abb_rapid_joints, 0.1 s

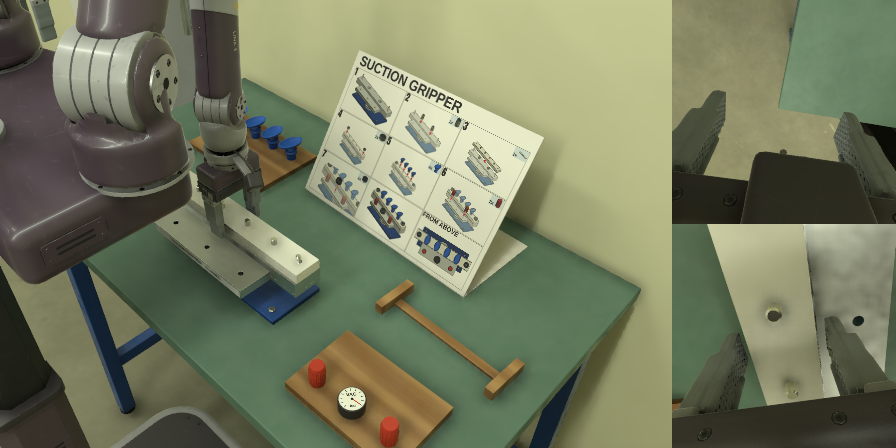R joints -31 35 52 103 1 -9 -61, 268 -64 114, 0 -1 -100, -100 0 0, 66. L joints 60 19 30 102 0 30 -60, 240 499 293, 0 0 -100, 0 -100 0, 94. Torso joints 933. Base. Camera -219 -786 838, 54 53 -65, 70 -71 0
T_ROB_R: MoveAbsJ [-31.0,34.8,51.9,102.7,1.5,-9.4,-60.6], vmax, fine, tool0;
T_ROB_R: g_MoveTo 65.9;
T_ROB_L: MoveAbsJ [59.8,18.9,29.6,101.9,-0.1,29.6,-59.7], vmax, fine, tool0;
T_ROB_L: g_MoveTo 94.0;
Set_torso [932.6];
Set_base [0.0,0.0,0.0];

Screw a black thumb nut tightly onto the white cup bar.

T_ROB_R: MoveAbsJ [-31.0,33.8,51.7,103.6,1.5,-9.1,-60.7], vmax, fine, tool0;
T_ROB_L: MoveAbsJ [59.3,19.0,29.8,102.0,-0.1,29.3,-58.5], vmax, fine, tool0;
Set_base [-0.2,0.0,0.0];
